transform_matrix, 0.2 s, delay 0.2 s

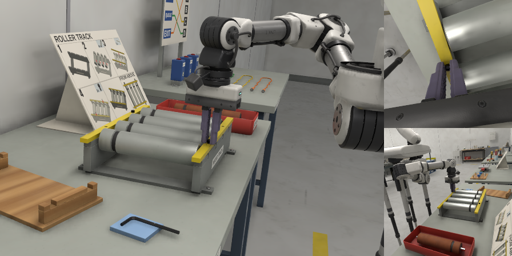R 546 -30 100, 0 -1 -100, 100 -7 0, 8. Base. Camera 353 880 377, 24 -93 -27, -96 -27 9
matrix: 0.073 0.997 0.000 0.546 0.997 -0.073 -0.008 -0.030 -0.008 0.001 -1.000 0.100; gripper: 0.008
base: 0.000 0.000 0.000

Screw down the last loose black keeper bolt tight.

matrix: 0.073 0.997 0.001 0.546 0.997 -0.073 -0.008 -0.030 -0.008 0.001 -1.000 0.100; gripper: 0.023
